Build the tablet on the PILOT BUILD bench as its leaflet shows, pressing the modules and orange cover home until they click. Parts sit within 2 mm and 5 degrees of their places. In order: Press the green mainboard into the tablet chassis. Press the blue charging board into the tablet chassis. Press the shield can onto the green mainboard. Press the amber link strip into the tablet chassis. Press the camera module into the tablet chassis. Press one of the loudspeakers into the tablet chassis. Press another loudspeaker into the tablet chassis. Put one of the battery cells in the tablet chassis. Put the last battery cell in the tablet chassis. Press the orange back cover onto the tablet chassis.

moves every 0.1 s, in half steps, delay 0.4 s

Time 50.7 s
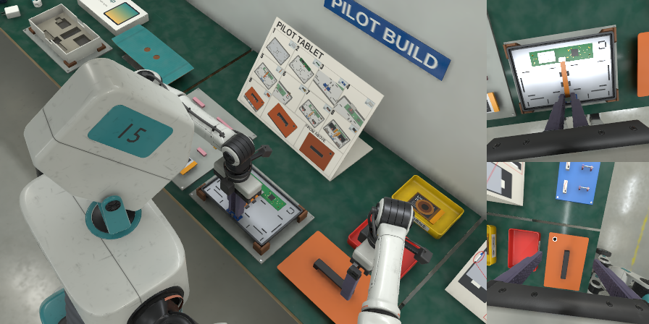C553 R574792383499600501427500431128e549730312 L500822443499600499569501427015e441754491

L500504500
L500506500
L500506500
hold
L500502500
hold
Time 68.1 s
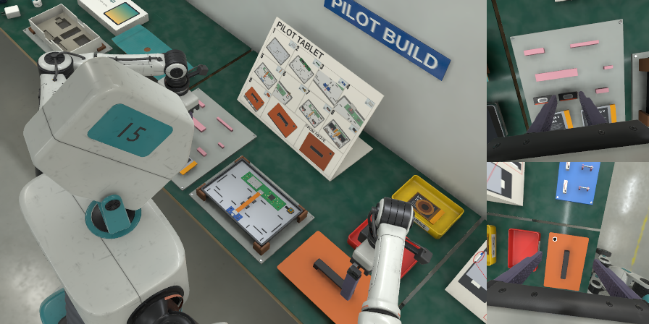C553 R574792383499600501427500431128e549730312 L458826517499600500569500427055e385749500

hold
L500504500
L500508500
L500510500
L501510499
L500508500
L501506501
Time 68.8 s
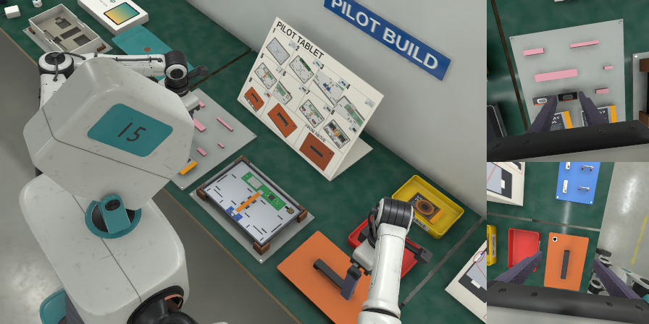C553 R574792383499600501427500431128e549730312 L458826516499600500569501427055e385749500

hold
hold
L500500500501500499488
hold
hold
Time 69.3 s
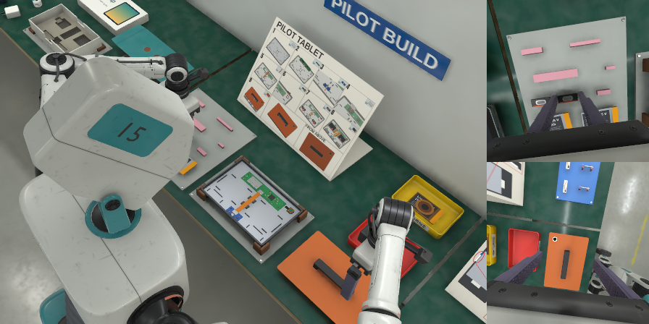C553 R574792383499600501427500431128e549730312 L458828516499600500569501427055e386750500

hold
hold
hold
hold
L500500500500500500490
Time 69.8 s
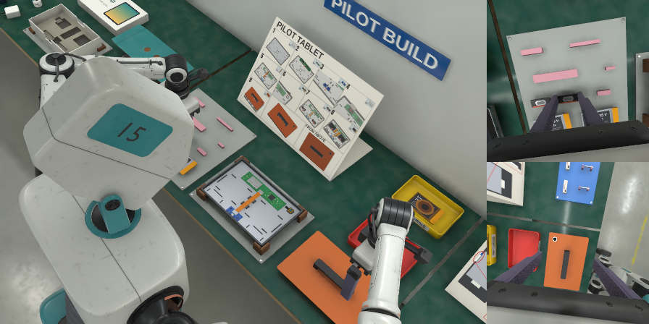C553 R574792383499600501427500431128e549730312 L459828516499600500569501427049e385750500

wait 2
L500492500
L500482500
L500474500
L500472500
L499472501
L501478501
L500488500
L500496500
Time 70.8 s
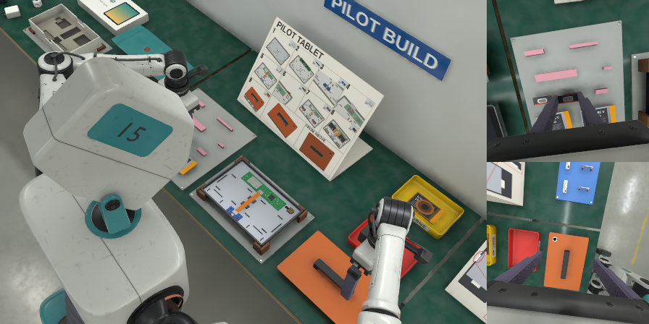C553 R574792383499600501427500431128e549730312 L458824516500600500569501427049e385749500

hold
hold
L508484488
L517470471
L536472441
L553482412e545498508
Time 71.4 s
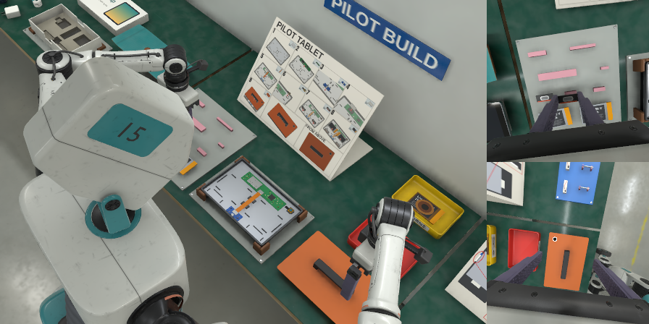C553 R574792383499600501427500431128e549730312 L458820517499600500569501427049e385748500

L561492400e559496509
L561496397
L561500394
L562502392
L561502394
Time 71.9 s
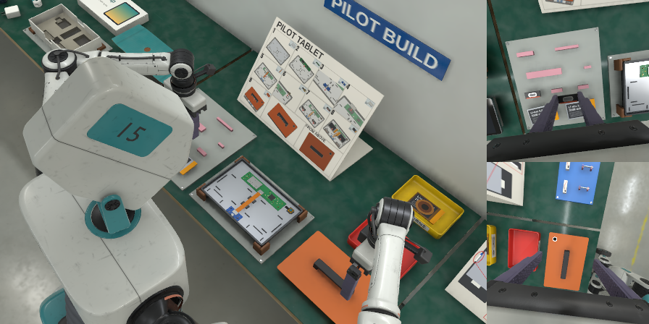C553 R574792383499600501427500431128e549730312 L469815499499600501569501427049e393747501

L564500397
L566498396e597500480
L564500395
L566502396
L564504397
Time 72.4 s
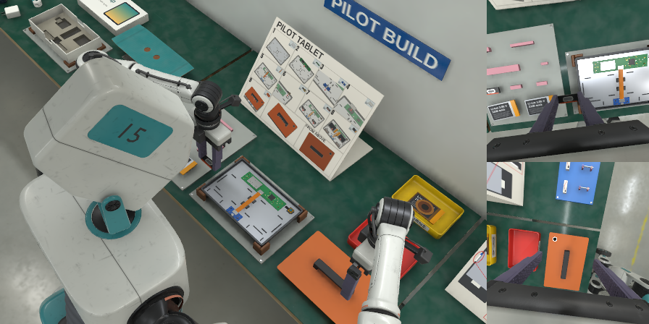C553 R574792383499600501427500431128e549730312 L485815473499600501569501427049e417750500

L564504400
L561506403
L553514418e570502446
L542524436
L526530463
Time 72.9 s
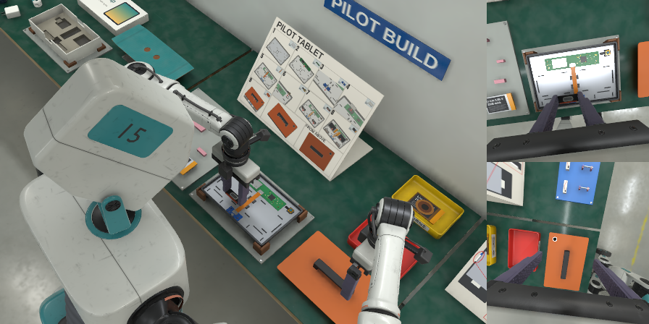C553 R574792383499600501427500431128e549730312 L502815445499600501569501427049e445751489

L509530486
L503518500
L499508501
L499502501
hold
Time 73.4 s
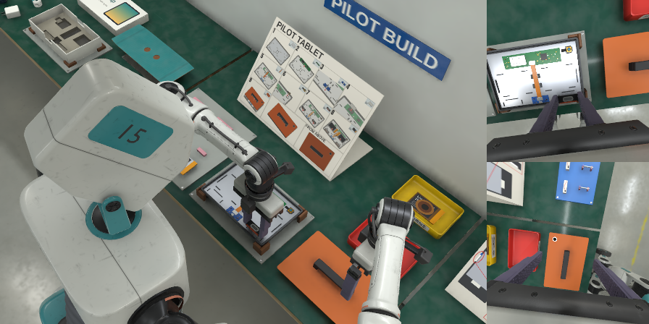C553 R574792383499600501427500431128e549730312 L514821428499600501569501427049e457754478

hold
hold
L499500501
hold
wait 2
L500502500
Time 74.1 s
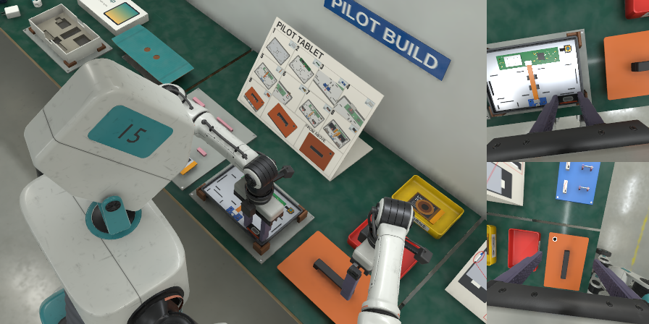C553 R574792383499600501427500431128e549730312 L514822428499600500569501427049e456754479

L500504500
L500506500
L500506500
L500504500
L500504500
hold
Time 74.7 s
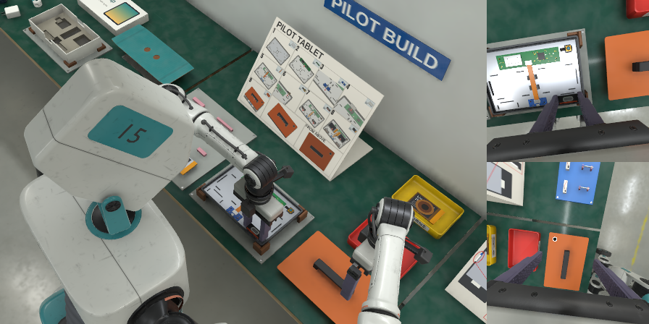C553 R574792383499600501427500431128e549730312 L513823428499600500569501427049e456755479

hold
hold
hold
hold
hold
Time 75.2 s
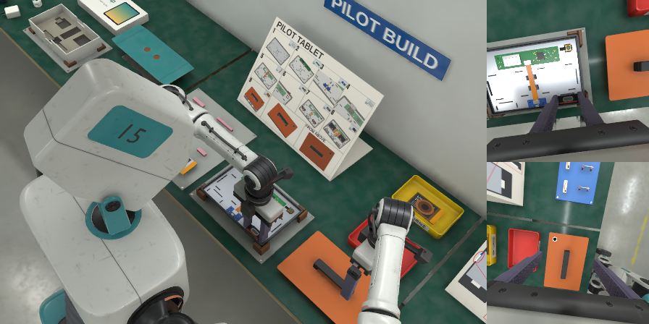C553 R574792383499600501427500431128e549730312 L513824428499600501569501427049e456755479

hold
L499502501500502500514
L499502501500502500505
L499502501500500500500
hold
L501498499
L500490500
L500486500500500500460
L497492497500500500460
L498498494499500501467
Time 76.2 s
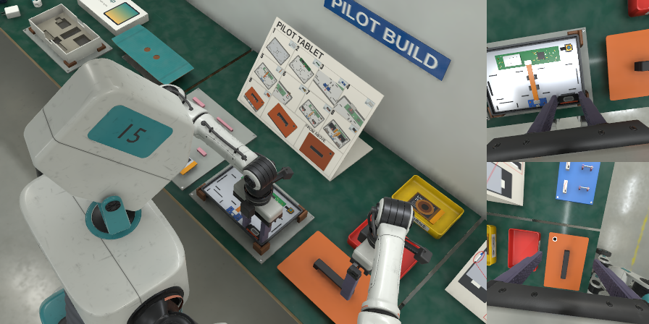C553 R574792383499600501427500431128e549730312 L513824428499600501568501427054e456755479

L499502496
L500504500
L500506500
L500508500
L500508500
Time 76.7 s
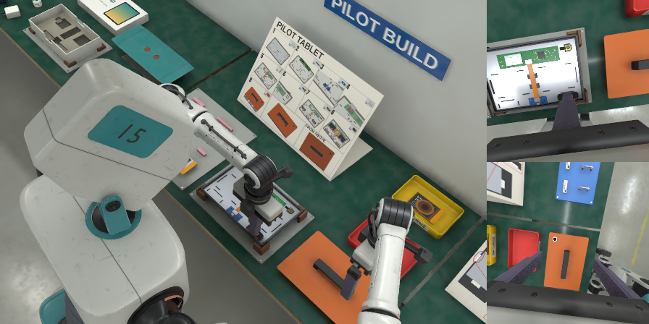C553 R574792383499600501427500431128e549730312 L513822428499600500568501427000e456754479

L500508500
L500510500
hold
hold
hold
hold
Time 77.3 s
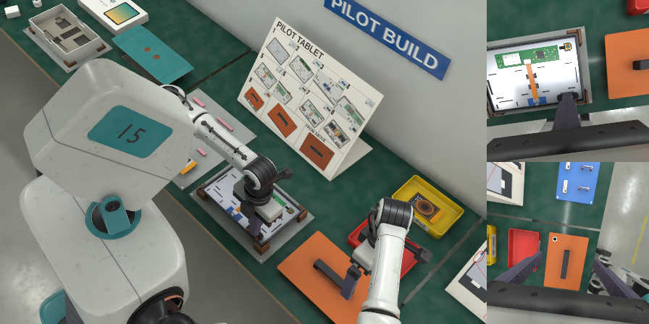C553 R574792383499600501427500431128e549730312 L513823428499600500568501427000e456755478

L497490503
L491472511500500500540
L474464540500500500540
L455468570500500500540
L442480592500500500540e421480562
L438492598500500500540
L436498600500500500528
L436502600
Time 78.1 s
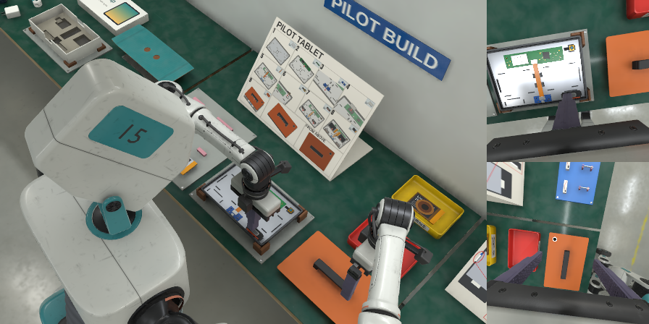C553 R574792383499600501427500431128e549730312 L509818433499600500568501427001e449752485

L438500598
L438500596
L436500597
L433500600e409486512
L435502601
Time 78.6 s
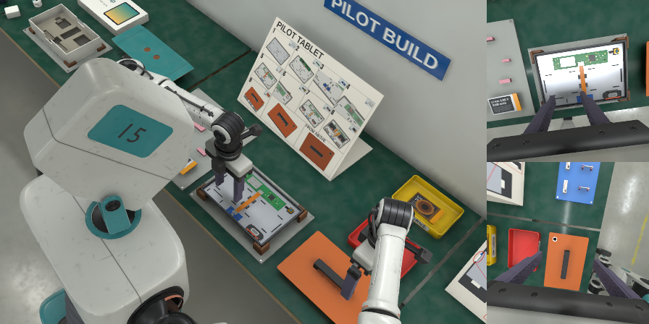C553 R574792383499600501427500431128e549730312 L492816460500600500568500427062e422750499

L438502598
L438500598
L438500598
L439502597
L439502594
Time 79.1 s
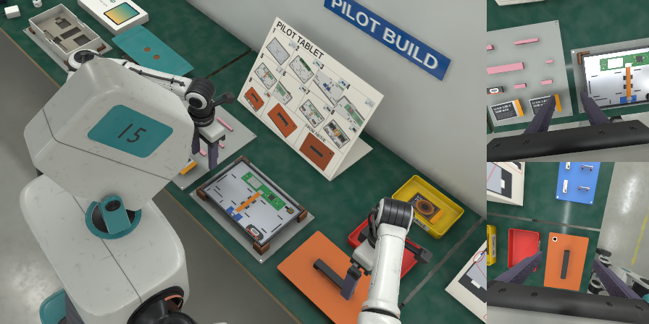C553 R574792383499600501427500431128e549730312 L474816487500600500568500427062e397748502

L439502594
L441506590
L450522574e479494495
L463536552
L480536529
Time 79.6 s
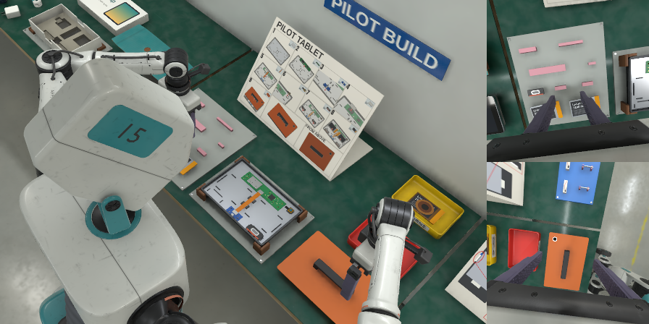C553 R574792383499600501427500431128e549730312 L457816513500600499568500427062e381747499

L492532512
L500520503
L500510500
hold
hold
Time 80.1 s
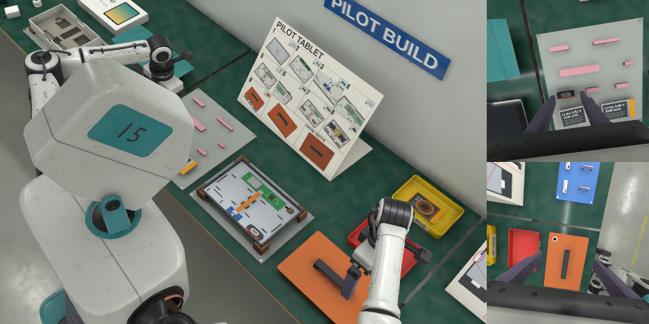C553 R574792383499600501427500431128e549730312 L447824528499600500568500427062e378747498

L500500500
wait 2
L499504501
L499510501
L499512501
L500512500
L500510500
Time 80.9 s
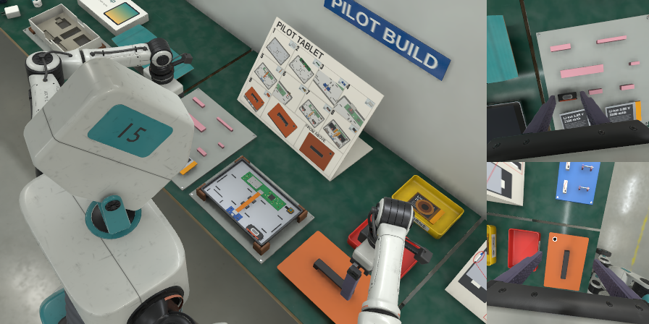C553 R574792383499600501427500431128e549730312 L447826529499600500568501427062e378748498

hold
L499502501
L500500500500500500481
L500500500
hold
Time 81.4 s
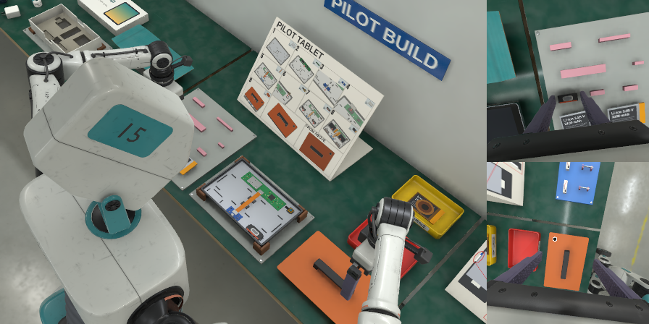C553 R574792383499600501427500431128e549730312 L446829529499600500568501427062e378748498

hold
hold
hold
hold
hold
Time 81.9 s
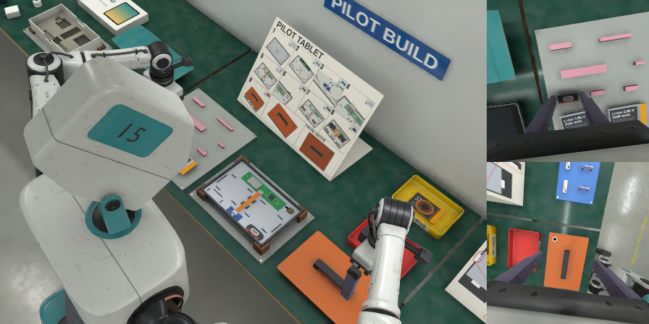C553 R574792383499600501427500431128e549730312 L446829529499600500568501427049e378748498

L500492500500500500490
L500482500
L500474500
L500470500
L500472500
L499478501
L499488501
L500496500
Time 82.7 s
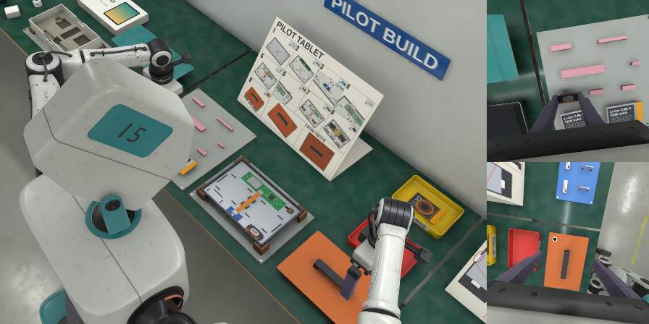C553 R574792383499600501427500431128e549730312 L446824529499600500568501427049e378747498

hold
hold
L505484490
L513470475
L527472446
L541484420
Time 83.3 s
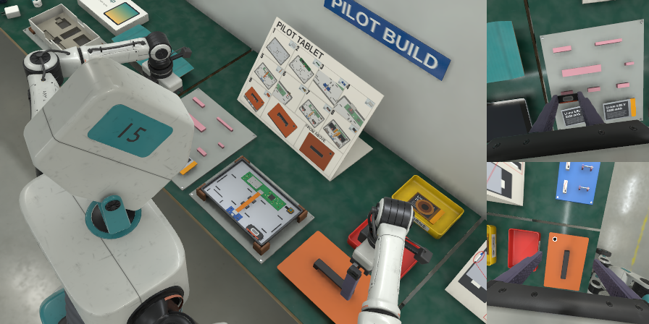C553 R574792383499600501427500431128e549730312 L446820529499600500569501427049e378747498

L551492407
L554496404e536498511
L557500401
L558500400
L555500403
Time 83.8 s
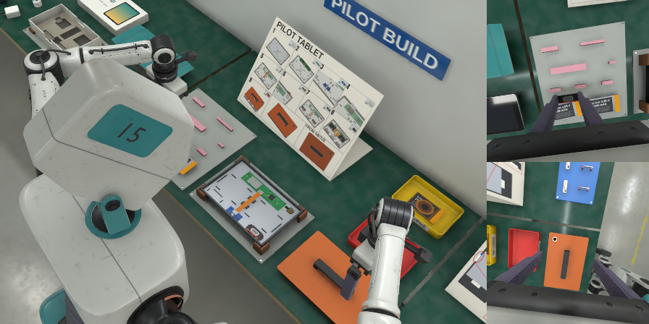C553 R574792383499600501427500431128e549730312 L455815513499600501569501427049e380746499

L554500404
L554500401
L554500401e579500502
L552502402e587502495
L548508409e580512490
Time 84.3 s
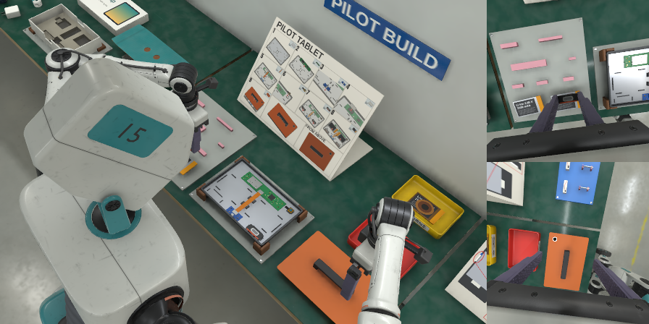C553 R574792383499600501427500431128e549730312 L469815489499600501569501427049e396748501

L538520426e569514487
L529530445
L517532468500500497500
L508528488
L502518496
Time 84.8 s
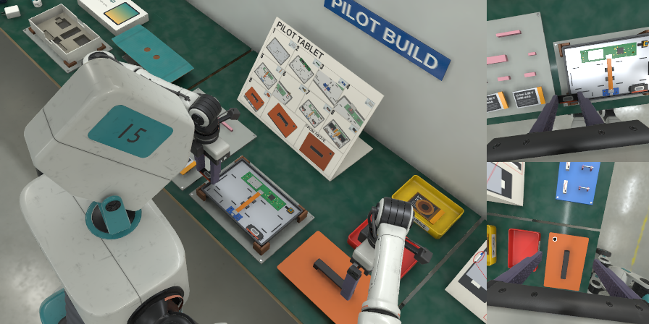C553 R574792383499600501427500431128e549730312 L482816463499600501568501427049e418750500

hold
hold
L499500501
hold
hold
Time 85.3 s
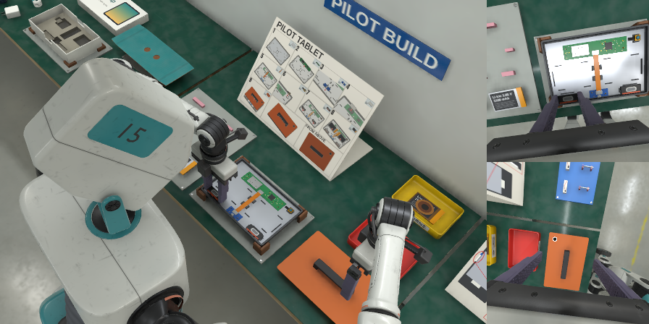C553 R574792383499600501427500431128e549730312 L486823457500600501569501427049e422753499

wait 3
L501502499
L501504499
L500506500
L500504500
L500504500
L500504500
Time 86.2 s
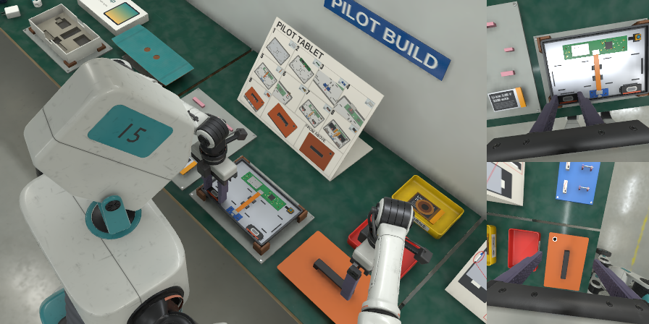C553 R574792383499600501427500431128e549730312 L486823457500600501568501427049e422753499

hold
hold
hold
hold
hold
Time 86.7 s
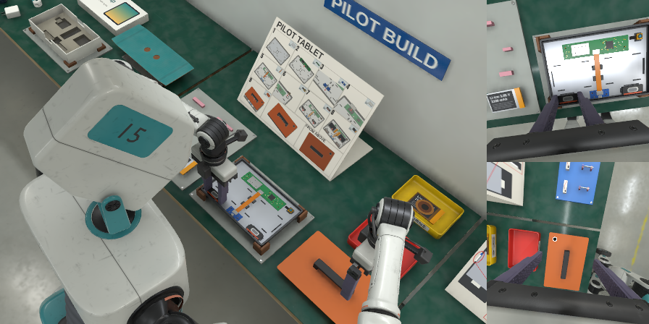C553 R574792383499600501427500431128e549730312 L486824457500600501568501427049e422754499

hold
hold
L500502500500500500514
L500502500500500500505
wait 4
L500498500
L501490499
L500486497500500500460
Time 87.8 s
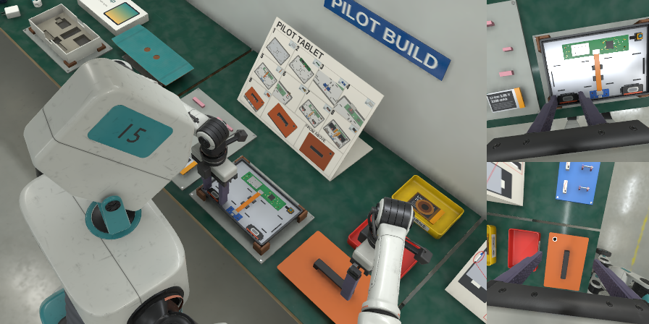C553 R574792383499600501427500431128e549730312 L486824457500600501569501427054e422754499

L499492499499500501460
L499498499499500501460
L499502499
L499506499500500500460
L500506500
L500506500
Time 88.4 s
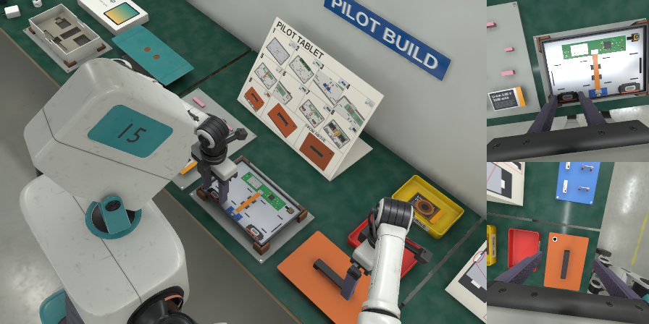C553 R574792383499600501427500431128e549730312 L486822457499600500569501427052e422753499

L500508500
L500508500
L500510500
hold
hold
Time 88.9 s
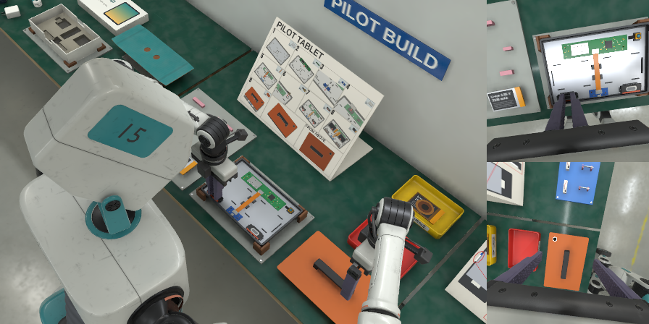C553 R574792383499600501427500431128e549730312 L485823457499600500569501427002e422754499

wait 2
L497490505
L491470514500496500540
L474462531500484500540
L455470551500470500540
L444482563500454500540
L441494566500442500540
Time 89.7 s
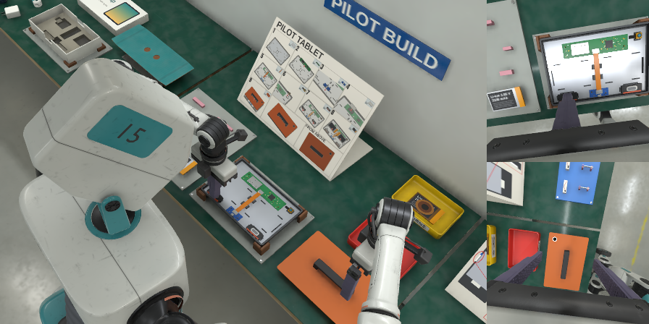C553 R574793383499600501427500431128e549730312 L485822457499600500569501427000e421752499

L441500566500438500540
L442500567499436501540e418484498
L442500567499436501540
L444500569501438501540
L445502568501438501534
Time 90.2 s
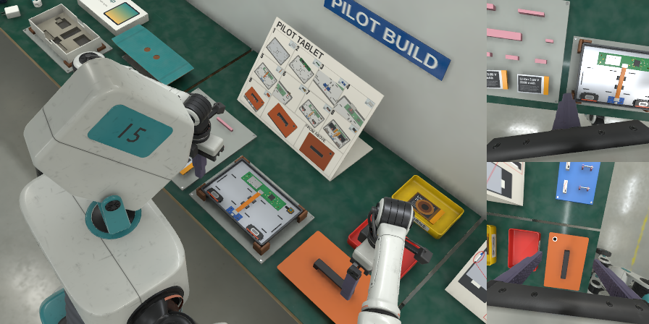C553 R574792383499600501427500431128e549730312 L472816472500600500591500459000e399750502

L447500566501438501500
L445500565500438500500
L444500563500438500500
L444502563500438500500
L445506562501442501500
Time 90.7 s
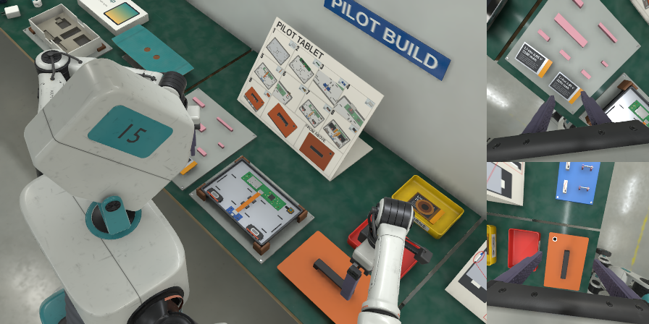C553 R574792383499600501427500431128e549730312 L457816492500600499598500518070e379747498

L450522555501456501500
L459536544501472501500
L474540525500486500500
L490534509
L497520503
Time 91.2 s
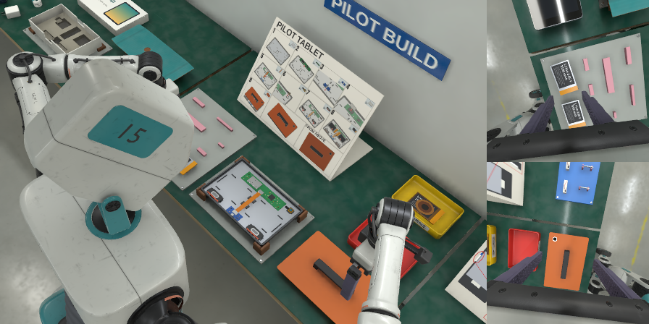C553 R574792383499600501427500431128e549730312 L441817509500600499573501568070e366745493

L500508500
L501502501
hold
hold
hold
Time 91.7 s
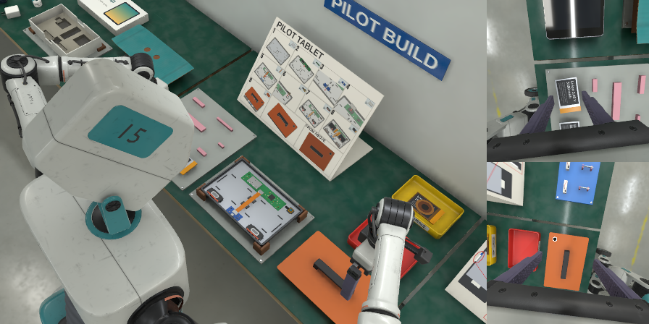C553 R574792383499600501427500431128e549730312 L437826514500600498566501575070e365745492

hold
L501504499
L501510499503500500500
L501512499
L500512500
L500510500
L500506500
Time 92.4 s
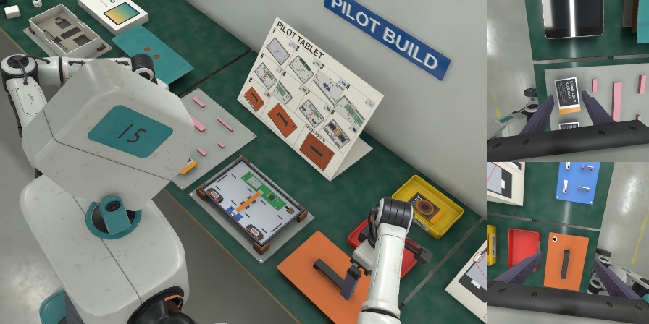C553 R574792383499600501427500431128e549730312 L437827514500600500567500575070e365745492

hold
hold
L501500501500500500481
hold
L500500500
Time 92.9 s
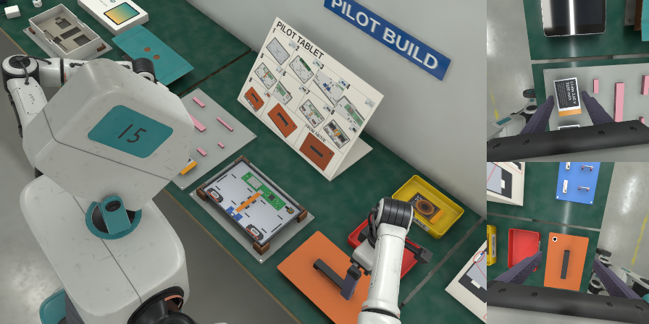C553 R574792383499600501427500431128e549730312 L437829514500600500567500575070e365746493

hold
hold
hold
hold
hold
L500492500500500500490
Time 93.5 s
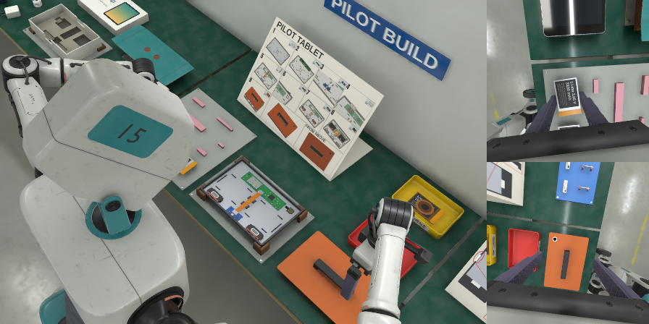C553 R574792383499600501427500431128e549730312 L437829514500600500567500575057e365746493

L500482500
L500474500
L499470501
L499472499
L499478499
L500488500
hold
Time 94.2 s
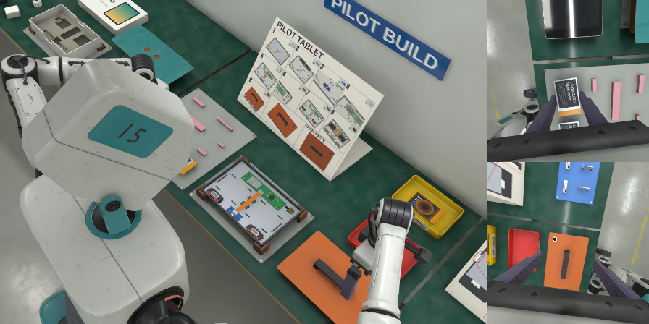C553 R574792383499600501427500431128e549730312 L437824514500600500567500575057e365745492

hold
L509484492
L519470483500502500500
L533472474500510500500
L540482467500518500500
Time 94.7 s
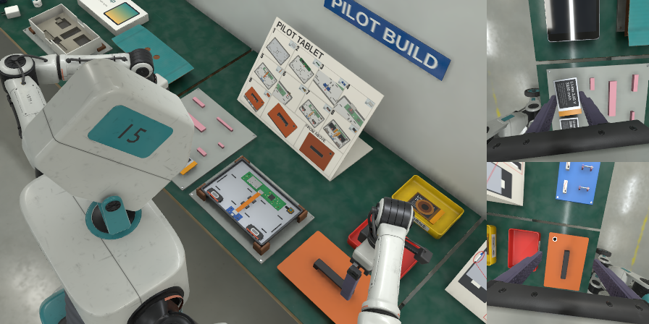C553 R574792383499600501427500431128e549730312 L437821514500600500567500575057e364745492

L543490461499528501500e534502518
L546496462499538501500e537500518
L548500460500548500500
L546500459499556499500
L546500459499560499500
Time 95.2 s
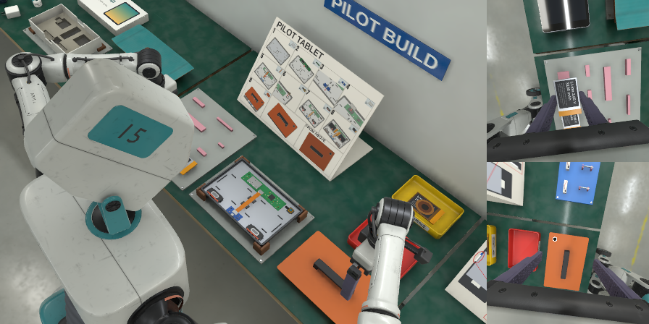C553 R574792383499600501427500431128e549730312 L446815506500600500576500565057e370745495

L546500459500562500500
L545500457500562500500
L545500457500562500500
L545500460500562500500e553500509
L546498462500562500500
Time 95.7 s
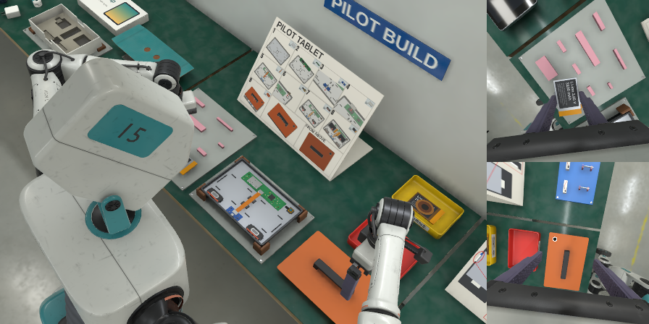C553 R574792383499600501427500431128e549730312 L458815495499600500598501518057e383747499

L545498460499562499500
L545498460500562497500
L545498460501562499500
L545498460500562500500
L545500460500562500500
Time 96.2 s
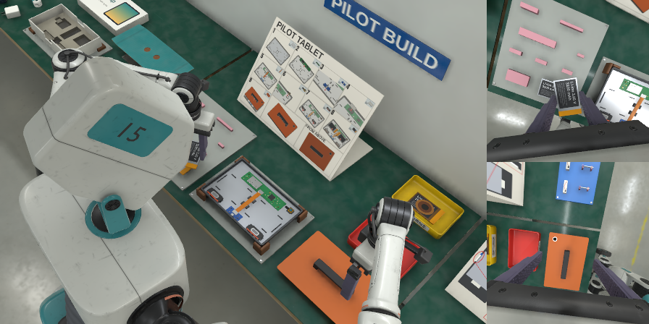C553 R574792383499600501427500431128e549730312 L471815483499600500592501460057e397748502

L545502460499562499500e554500495
L545502460499562499500e557494492
L545500460500562500500
L543498459501562499500
L543498459500562497500
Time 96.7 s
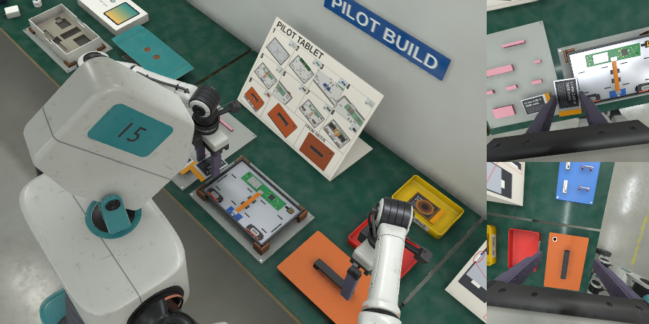C553 R574792383499600501427500431128e549730312 L484815471500600500548500412057e412749501

L546500459499562499500
L548500457500564500500
L546500459501564499500
L545500460500562497500
L545500460499558499500
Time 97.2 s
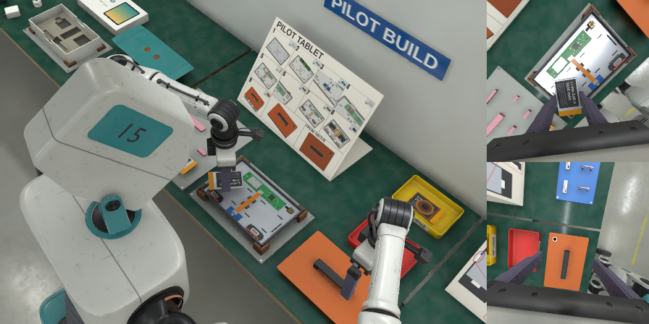C553 R574792383499600501427500431128e549730312 L494815461500600500497500400057e428749497

L548500460500554500500e556490469
L548500460501546499500
L546504462500536497500
L543514464499524499500
L539524468500514500500
